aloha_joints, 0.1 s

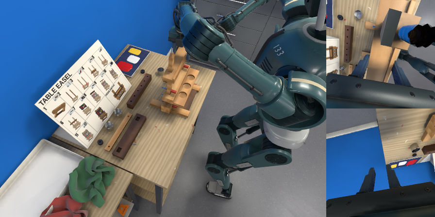R joints 85 75 -115 127 24 -50 -100, 456 -306 147, 68 1 -74, -1 100 0, 28. L joints 118 3 -118 83 123 -71 -23, 457 -26 277, 0 0 -100, -100 -1 0, 54. Torso joints 421. Base. Camera 248 690 921, 21 -53 -82, -92 -39 1
[2.060, 0.061, -2.062, 1.450, 2.148, -1.233, -0.396, 0.49, 1.489, 1.316, -2.003, 2.215, 0.424, -0.877, -1.744, 0.25, 0.421, 0.000, 0.000, 0.000]

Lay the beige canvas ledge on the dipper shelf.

[2.052, 0.060, -2.066, 1.452, 2.139, -1.225, -0.392, 0.40, 1.489, 1.316, -2.003, 2.216, 0.423, -0.877, -1.743, 0.25, 0.421, 0.000, 0.000, 0.000]
